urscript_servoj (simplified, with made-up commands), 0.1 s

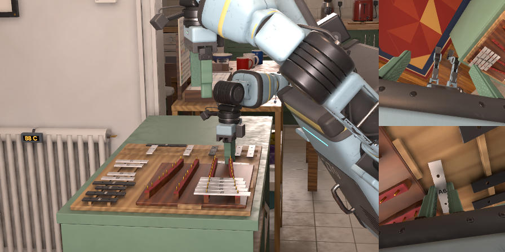R joints 123 102 -87 141 93 -92 69, 292 -414 24, -1 0 -100, -50 -86 0, 19. L joints 164 25 -89 76 -55 115 -121, 470 146 366, 0 0 -100, 0 -100 0, 110. Torso joints 325. Base. Camera 679 1368 600, -14 -96 -25, -99 16 -3
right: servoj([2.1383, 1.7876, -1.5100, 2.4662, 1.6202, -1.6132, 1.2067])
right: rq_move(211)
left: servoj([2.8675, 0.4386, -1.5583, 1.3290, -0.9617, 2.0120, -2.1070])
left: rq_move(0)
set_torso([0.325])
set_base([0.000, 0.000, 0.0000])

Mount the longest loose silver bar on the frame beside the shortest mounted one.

right: servoj([2.1590, 1.7803, -1.4571, 2.4632, 1.6739, -1.6652, 1.2148])
right: rq_move(255)
left: servoj([2.8681, 0.4399, -1.5580, 1.3304, -0.9614, 2.0121, -2.1067])
